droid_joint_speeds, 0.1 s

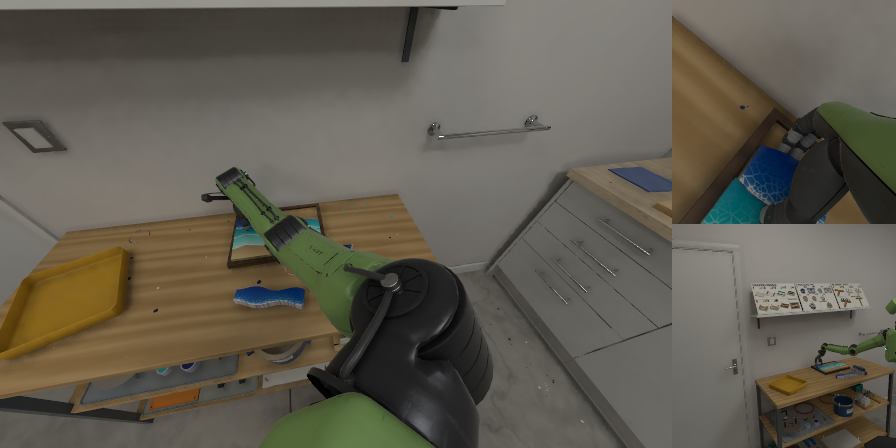R joints 54 19 41 -74 28, 682 -379 884, -15 15 -98, 74 -64 -21, 56, tips 15 11 124, 24 82 126, 7 83 125, -10 40 66. Torso joints 713. Base. Head -57 46. Camera 94 -68 1469, 38 -59 -72, -84 -54 0

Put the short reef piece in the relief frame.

[0.07, 0.00, -0.11, 0.05, -0.02, 0.42, 0.000, 0.000, 0.000, 0.000, 0.000, 0.000, 0.000, 0.000, 0.000, 0.000, 0.000, 0.000, 0.000, 0.000, 0.000, 0.00, 0.00, 0.00]
